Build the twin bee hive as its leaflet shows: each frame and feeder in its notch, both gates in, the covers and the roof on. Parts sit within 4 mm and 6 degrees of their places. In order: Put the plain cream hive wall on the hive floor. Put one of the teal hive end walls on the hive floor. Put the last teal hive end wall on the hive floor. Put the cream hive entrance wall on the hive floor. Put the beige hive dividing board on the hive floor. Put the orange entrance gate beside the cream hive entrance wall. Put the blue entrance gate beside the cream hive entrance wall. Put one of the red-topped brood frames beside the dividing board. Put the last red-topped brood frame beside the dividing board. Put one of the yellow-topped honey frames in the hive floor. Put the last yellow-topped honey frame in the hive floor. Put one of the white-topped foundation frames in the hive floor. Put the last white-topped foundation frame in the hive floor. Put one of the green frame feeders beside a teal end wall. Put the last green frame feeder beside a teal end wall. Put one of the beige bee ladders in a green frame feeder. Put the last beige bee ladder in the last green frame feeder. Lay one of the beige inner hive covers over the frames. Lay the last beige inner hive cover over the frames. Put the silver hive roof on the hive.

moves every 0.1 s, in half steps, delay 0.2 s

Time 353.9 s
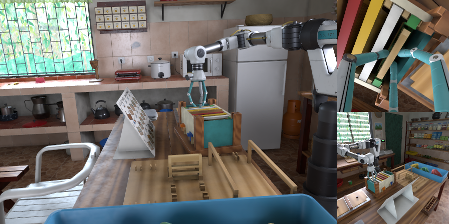C514 R533581589505599491484510598020t500484702i515509700m486510700e606493641

R502474498t500496499i502501500
Rt500500499i499500500m500499500
Rt500502499i497498500m502498500
Rt500502499i497498500
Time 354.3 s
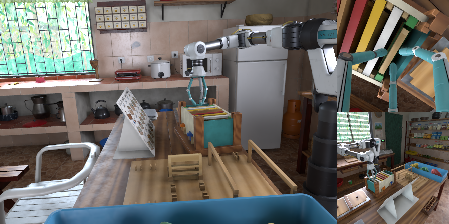C514 R533575589504599491484510598030t500479701i519511700m482511700e607492641

hold
R504494498t500498500i502501500m498501500
R502476496t500494500i505503500m495503500
R500456490
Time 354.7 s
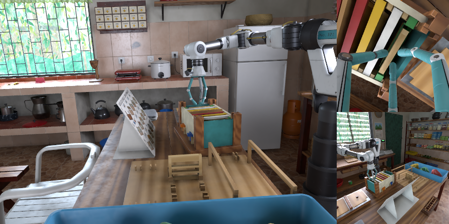C514 R533575589504599491484510598024t500482699i516509700m484509700e607492641

R495432470
R489422444
R482434410500502500500
R479456383502502500500
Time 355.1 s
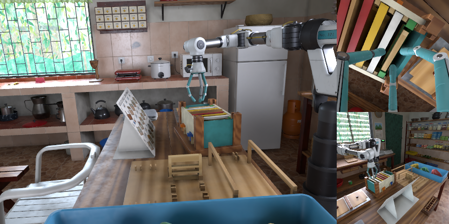C514 R532569587504599491484510598035t500476700i521512700m479512700e606492641

R477480367502504500500
R477494361
R477500359502504500500
R477502359502504500500e400498430
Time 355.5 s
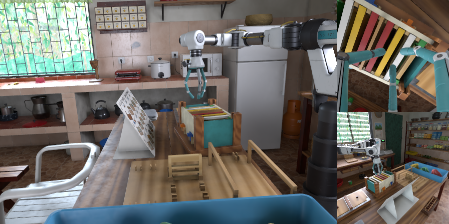C514 R529562570504600491486509599035t500476700i521512700m479512700e595492636

R475500359e402496422
R475500359502504502500e404492414
R475500361
R475502361502504502500
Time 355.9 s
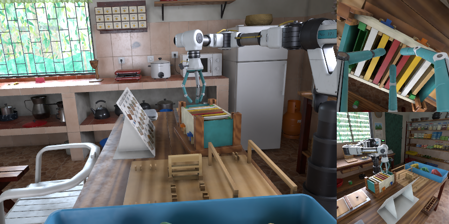C514 R524563548505600492488508599035t500476700i521512700m479512700e578493625

R477500361502504502500
R479500360
R479500360502504502500
R477502359
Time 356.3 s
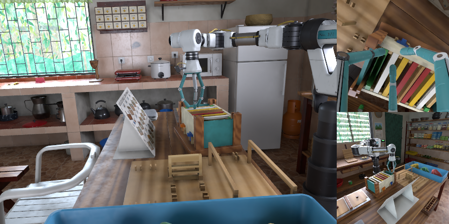C514 R520563527504600494490507599035t500476700i521512700m479512700e563493609

R475504359502504502500e443498381
R473504359
R473504359502504502500
R473506359
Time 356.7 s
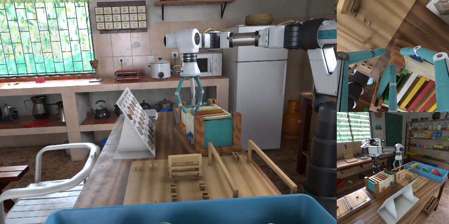C514 R516564505504600495492505599035t500476700i521512700m479512700e552493590

R473506361502504502500
R473512363
R475528369502502502500
R479552379502502502500
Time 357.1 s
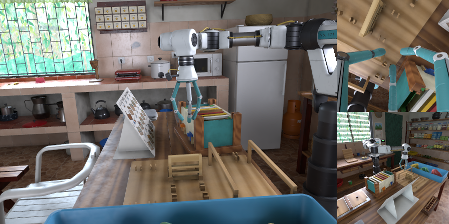C514 R512565485504600496493504600035t500476700i521512700m479512700e546493568

R486576406
R492588432
R497584460
R498568480
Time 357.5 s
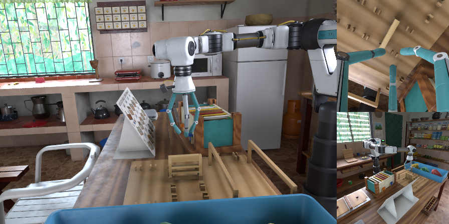C514 R507574465504600498494502600035t500476700i521512700m479512700e544496547

R502542490
R502520496
hold
hold
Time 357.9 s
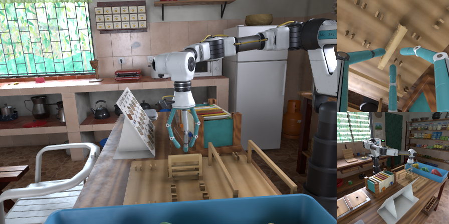C514 R507584461503600498494503600035t500476700i521512700m479512700e545502541

hold
R502498500
R502500500
R502514496500502502500
R502532494
R502542494500502502500
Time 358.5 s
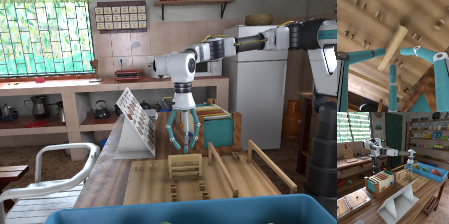C514 R507585461503600497494503600035t500476700i521512700m479512700e545502541

R502542494
R502530496
hold
hold
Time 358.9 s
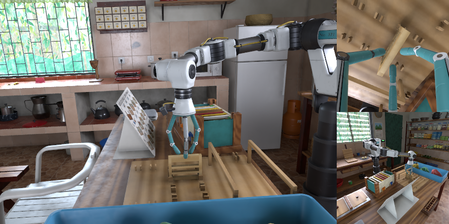C514 R506591460502600497495503600035t500476700i521512700m479512700e545505540

hold
hold
Rt500512500i493496500m508496500
hold
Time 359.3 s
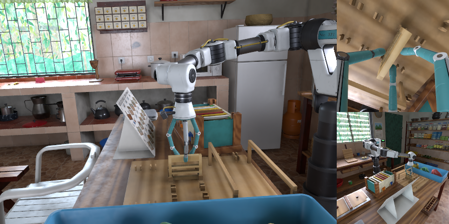C514 R506593460502600497495503600035t500476700i521512700m479512700e546506539

Rt500512500i494497500
Rt500510499i496497499m503497499
Rt500514498i495495499m503495498
Rt500516497i494492498m504492497
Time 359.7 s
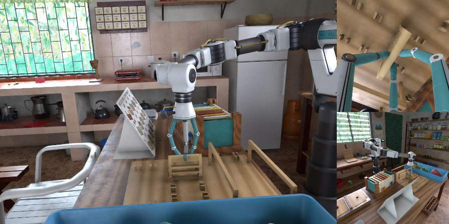C514 R506593460502600497495503600020t500487701i515510700m486510701e546506540

Rt500518495i492489497m505489496
Rt500518493i492485495m506485495
Rt500517493i491483494m507482494
hold
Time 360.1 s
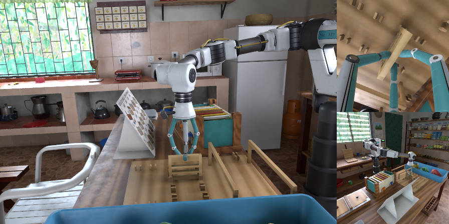C514 R506593460502600497495503600018t500490702i514511701m486511700e546506540

hold
hold
R504474500
R504448502
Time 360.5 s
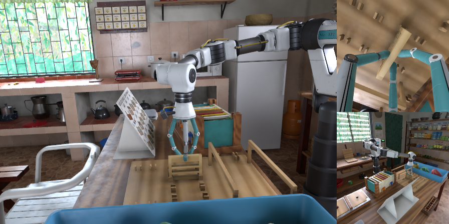C514 R506593460502600497495503600017t500487701i514509700m486509699e546506540

R506412504
R512388508
R521372524
R533368547502498500500
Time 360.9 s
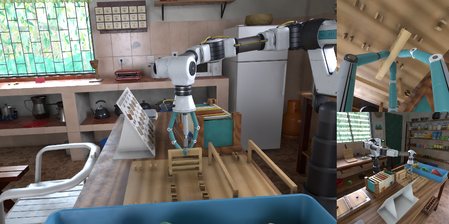C514 R507585461502600497495503600017t500487702i513509699m486508699e545504541

R546378573502496500500
R558392595500494500500
R566410609500494498500
R569424618500494498500e515464626
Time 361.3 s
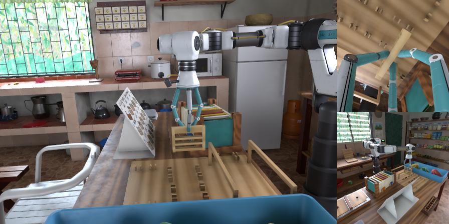C514 R511566468501600497494503600017t500487702i513509699m486508699e544494550

R571432620502494498500
R573436622502492498500
R573438622502492498500
R573438624502492498500
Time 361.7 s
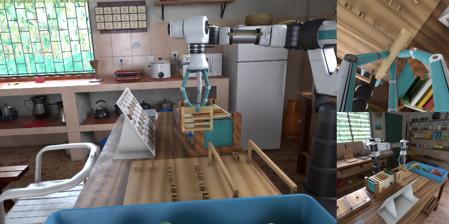C514 R521553486501600497491503600017t500487702i513508699m486508699e546488570

R573440624502494498500
R575442624502494498500
R577452626502492498500
R575468622502492498500
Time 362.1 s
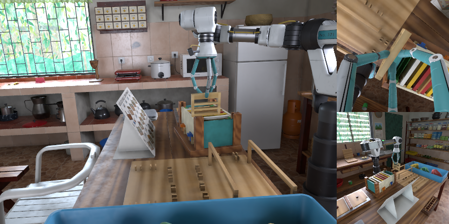C514 R532544506501600497487503599017t500487702i513508699m486508699e552485589

R564508603
R550546579502496498500
R533566547
R518562522e527520535
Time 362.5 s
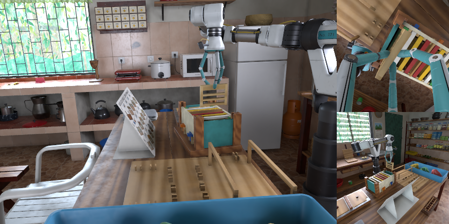C514 R543541525501600497483503599017t500487702i513508699m486508699e563485608

R510540508e516508518
R506520502
hold
hold
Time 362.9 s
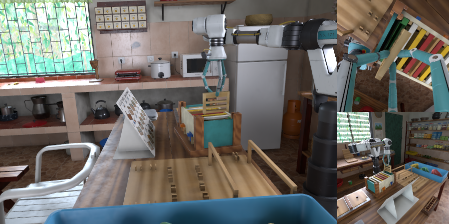C514 R546550529502600498482503598017t500487702i513508699m486508699e567488614

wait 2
R502500498
R502504498498498502500
R502508498496498502500
R504510498
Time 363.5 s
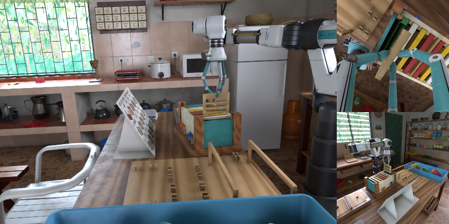C514 R546551529502600498482502598017t500487702i513508699m486508699e568488614

R504510500494498502500
R504512500
R504512502494498504500
R504512500
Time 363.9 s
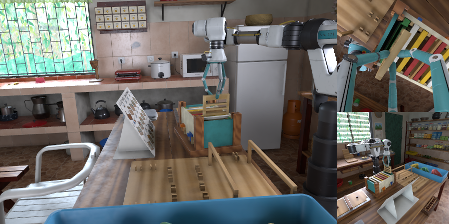C514 R546553529501600496481505598017t500487702i513508699m486508699e569489615

R504512502496500504500
R504512500496500504500
R504512500496500504500
R506512500494498504500
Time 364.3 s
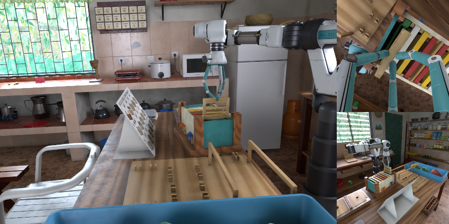C514 R546555529500600493481507598013t500486702i508508698m489507698e571490617

R506512500
R504512500494498502500
R504512500496498502500
R504512500496498502500
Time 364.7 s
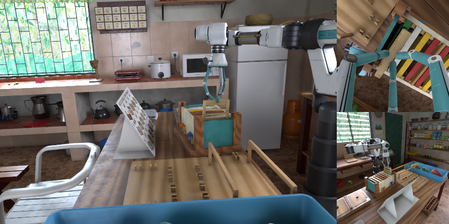C514 R546557530498600490480509598013t500486702i508508698m489507698e573491620

R504512500496498504500
R504512502
R504512500496500504500
R502512500
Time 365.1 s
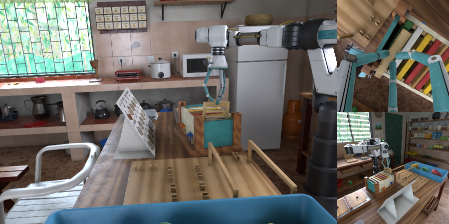C514 R546560530497599488479511597013t500486702i508508698m489507698e574492621

R502510500
R502510500
R500510500500500498500
R504498498500500500500
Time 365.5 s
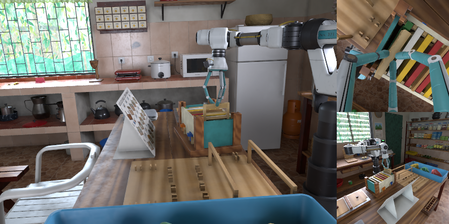C514 R546562530496599486479512597012t500486702i508508698m489506697e576492623

R506496500
hold
hold
hold
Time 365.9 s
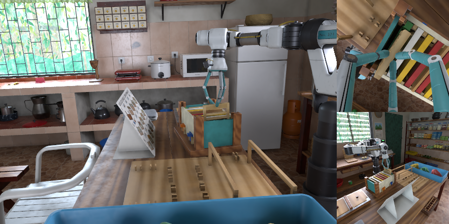C514 R546562530496599486479513597012t500486702i508508698m489506697e576492623

hold
R506492498
R506484500
R504478498
R502476498
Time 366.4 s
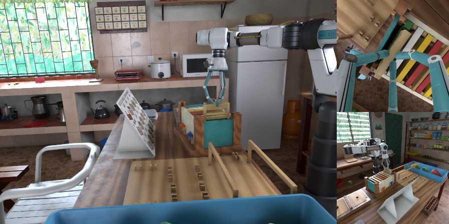C514 R546562530496599486479513597012t500486702i508508698m489506697e576492623

R502480498
hold
hold
hold
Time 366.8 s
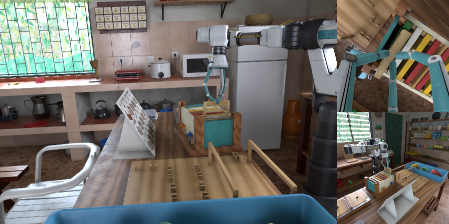C514 R546559530496599486479513597012t500486702i508508698m489506697e576492623

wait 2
R504500498500498502500
R502504500500496504500
R504506500500494504500
R504508500500494504500
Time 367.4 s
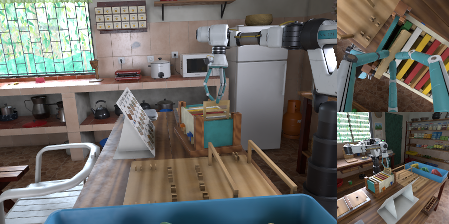C514 R546558530496599486478513597012t500486702i508508698m489506697e576492623

R504508500
R502510498
R502510498
R502510498
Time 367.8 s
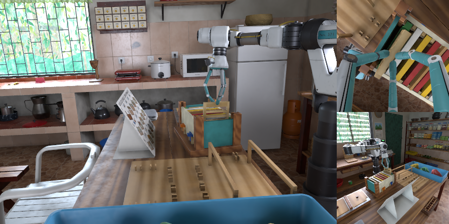C514 R546560530494599486475512596012t500486702i508508698m489506697e577492624

R500510498502500498500
R496510498502500494500
R494510498502500492500
R492510498502500490500
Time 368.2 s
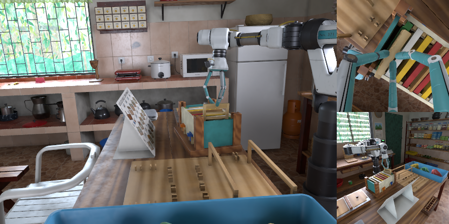C514 R546562530494599486475512596012t500486702i508508698m489506697e577492623

R494508498502500492500
hold
hold
hold
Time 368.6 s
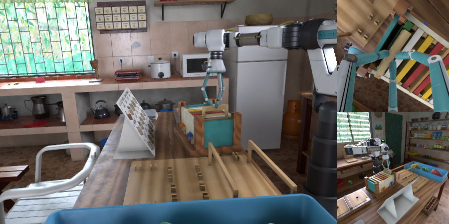C514 R545564530500599488476512596012t500486702i508508698m489506697e575493622

hold
R502516498
R502534498
R504556500
R504564500
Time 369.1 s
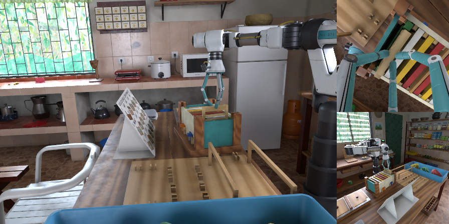C514 R545565530500599488476512596012t500486702i508508698m489506697e574493621

R504562500
R504552500
R502532498
hold
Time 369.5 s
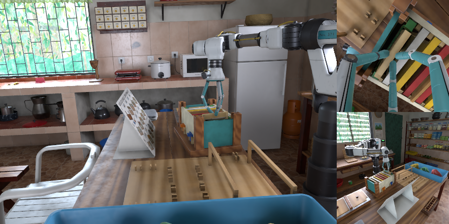C514 R545574530500599488476512596012t500486702i508508698m489506697e574496621

R502504498
hold
R504498500
hold
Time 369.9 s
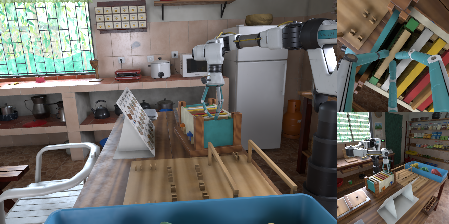C514 R545578530500599488476512596012t500486702i508508698m489506697e574497621

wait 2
R502504498
R502510498
R502512498
hold
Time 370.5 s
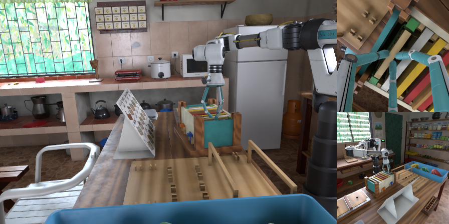C514 R545579530500599488476512596012t500486702i508508698m489506697e574497621

hold
hold
R502498498t500503499i503500501m499501501
R502496498t500501500i500500501m500500501
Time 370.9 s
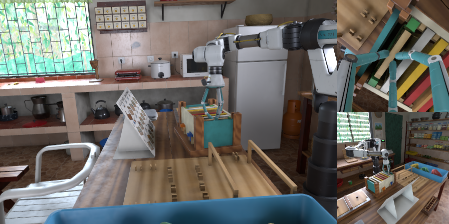C514 R545580530500599488476512596014t500485702i508509698m489508698e574497621

R502492498t500499500i501500500m499500500
R502486498t500499500i501500500m498500500
R502470498t500498499i502500499m498500499
R504458498t500498500i503501500m497501500
R504460498t500496499i504501500m497502500
Rt500497499i504500501m497502501
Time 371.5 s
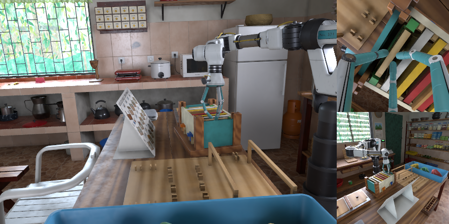C514 R545578530500599488476512596018t500483702i510509698m487508698e574497621

Rt500500498m498501501
Ri502499501m500500501
Rt500502499m501499501
hold
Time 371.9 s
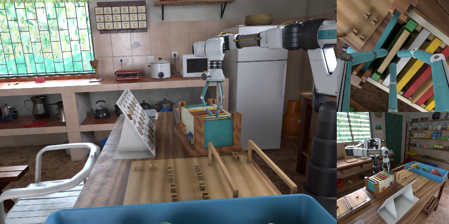C514 R545574530500599488476512596024t500481700i515509699m484510699e574496621

R502494498t500497500i504502500m497501500
R502476500t500491500i509505500m492504500
R502454508t500490500i509505500m491505500
R499432532t500494500
R499424560
R494444594502500498500
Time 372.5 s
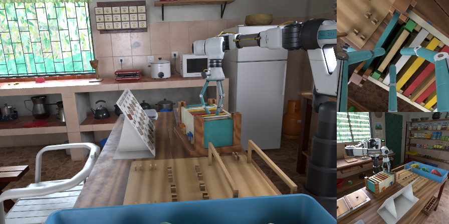C514 R544571530500599488476512596040t500473700i523513699m477513699e575495621

R489472620504500498500
R485498636
R483510644504500498500
R481514644504500500500
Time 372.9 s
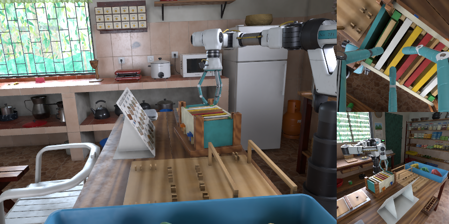C514 R543562543500599488476512596044t500471700i525514699m475514699e584493629

R483514642506500500500
R483516642e583498538
R485518642506500500500e579500534
R487518644506500498500e575502530
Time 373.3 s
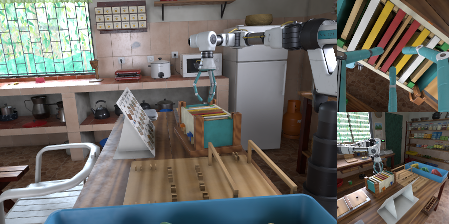C514 R540564565501599490476510597045t500471700i525514699m475514699e599492638

R489518644e567500524
R487518646e562502519
R487518650506502500500
R485518650
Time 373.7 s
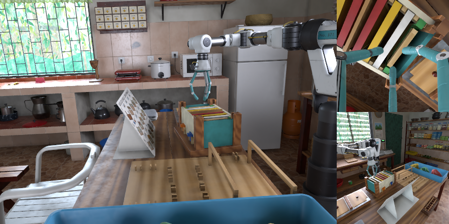C514 R537568588502600492476508597045t500471700i525514699m475514699e611492643

R485520650506500500500
R485528646506500500500
R487538642
R491560632506500500500e502506502
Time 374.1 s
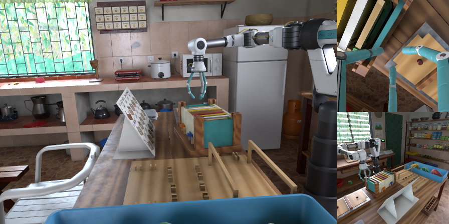C514 R534571612502600494477506597045t500471700i525514699m475514699e619492645

R491580616
R492598588504500500500
R493606560
R497594532
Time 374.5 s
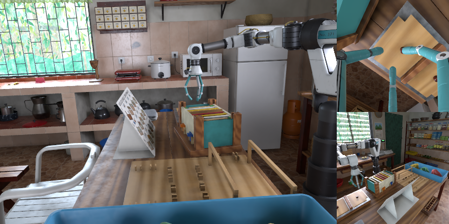C514 R532579633503600496477504597045t500471700i525514699m475514699e620492645

R500574516
R502544504502500502500
hold
hold
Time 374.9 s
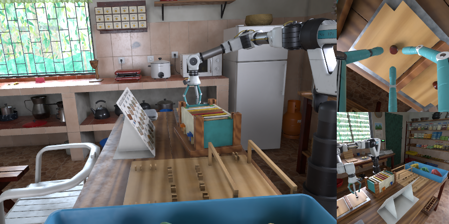C514 R531594641503600497476504597045t500471700i525514699m475514699e616493644

hold
hold
hold
hold
